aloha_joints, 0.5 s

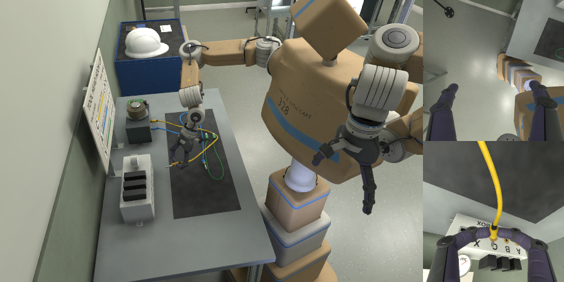R joints 82 44 -106 112 -54 -37 52, 439 -255 90, 46 6 -88, -12 99 1, 7, tips 0 -12 129, 0 12 129. L joints -4 147 44 114 -84 63 -126, 256 318 473, 0 0 -100, 0 -100 0, 126, tips 0 75 146, 0 -74 147. Torso joints 620. Base. Camera 696 582 975, -34 -67 -66, -89 46 -1
[-0.066, 2.561, 0.761, 1.992, -1.464, 1.105, -2.195, 1.00, 0.000, 0.075, 0.146, 0.000, -0.074, 0.147, 1.436, 0.765, -1.858, 1.953, -0.943, -0.640, 0.916, 0.06, 0.000, -0.012, 0.129, 0.000, 0.012, 0.129, 0.620, 0.000, 0.000, 0.000]

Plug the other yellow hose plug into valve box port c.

[-0.064, 2.559, 0.762, 1.994, -1.465, 1.107, -2.195, 1.00, 0.000, 0.075, 0.146, 0.000, -0.074, 0.147, 1.368, 0.355, -1.820, 1.540, -1.185, -0.674, 1.461, 0.00, 0.000, 0.004, 0.118, 0.000, -0.012, 0.111, 0.620, 0.000, 0.000, 0.000]
